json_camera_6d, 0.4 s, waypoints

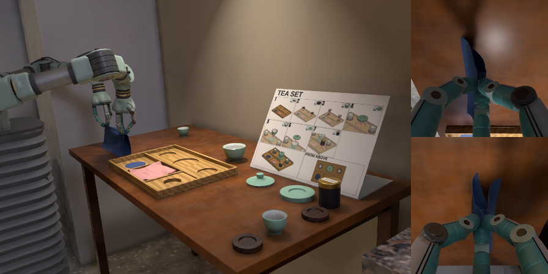R -343 -29 1576, -5 91 41, -100 -2 -8, 0, tips 0 -8 148, 6 6 148, -4 6 149. L -471 -64 1754, 19 98 7, 44 -14 88, 0, tips 0 6 147, 7 -6 148, -7 0 148. Base. Camera 442, -7 -97 -24
{"right": {"position": [-0.343, -0.029, 1.576], "rotation": [0.071, 0.408, -0.910, -0.996, -0.015, -0.085], "gripper": 0.000, "thumb": [0.000, -0.008, 0.148], "index": [0.006, 0.006, 0.148], "middle": [-0.004, 0.006, 0.149]}, "left": {"position": [-0.471, -0.064, 1.754], "rotation": [-0.877, 0.135, 0.462, 0.444, -0.145, 0.884], "gripper": 0.000, "thumb": [0.000, 0.006, 0.147], "index": [0.007, -0.006, 0.148], "middle": [-0.007, 0.000, 0.148]}, "base": [0.000, 0.000, 0.000]}

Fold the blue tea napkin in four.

{"right": {"position": [-0.327, -0.033, 1.586], "rotation": [0.070, 0.409, -0.910, -0.996, -0.015, -0.083], "gripper": 0.000, "thumb": [0.000, 0.003, 0.142], "index": [-0.006, -0.003, 0.140], "middle": [0.009, -0.005, 0.140]}, "left": {"position": [-0.456, -0.068, 1.764], "rotation": [-0.877, 0.135, 0.462, 0.444, -0.146, 0.884], "gripper": 0.000, "thumb": [0.000, -0.003, 0.142], "index": [-0.006, 0.004, 0.140], "middle": [0.007, 0.004, 0.140]}, "base": [0.000, 0.000, 0.000]}
